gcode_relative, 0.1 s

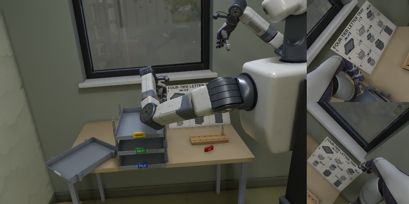R 608 -47 553, 0 0 -100, 100 0 0, 96, tips 15 -12 123, 21 106 124, 4 106 125, -13 107 122, -28 104 102. L 682 294 268, 2 -2 -100, -75 66 -2, 5, tips 15 -36 124, 24 -56 125, 6 -55 125, -10 -43 56, -22 -41 51. Base. Camera -579 564 761, 92 -16 -36, -20 -98 -8

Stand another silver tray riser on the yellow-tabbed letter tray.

T2 G91 G1 X0.1 Y0.0 Z-1.4 A0.0 B0.0 C0.0 S0.0
